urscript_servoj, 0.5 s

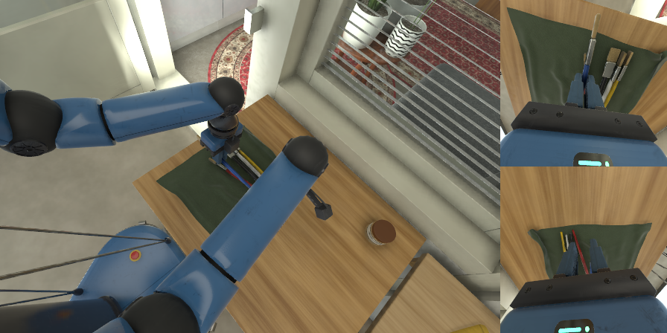R joints -11 14 81 0 -95 -92, 516 -132 93, 0 0 -100, -98 -22 0, 25. L joints -19 16 73 3 -94 -66, 485 63 64, -9 -1 -100, 99 8 -9, 10. Torso joints 785. Base. Camera 293 -200 679, 35 27 -90, 76 -65 9
servoj([-0.1884, 0.2441, 1.4117, 0.0014, -1.6542, -1.6022]) # right
rq_move(186) # right
servoj([-0.3367, 0.2749, 1.2765, 0.0450, -1.6345, -1.1572]) # left
rq_move(228) # left
set_torso([0.785])
set_base([0.000, 0.000, 0.0000])

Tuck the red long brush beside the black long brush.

servoj([-0.3292, 0.2810, 1.3346, -0.0007, -1.6157, -1.4961]) # right
servoj([-0.2539, 0.1292, 1.4870, 0.0157, -1.6463, -1.2405]) # left
rq_move(255) # left
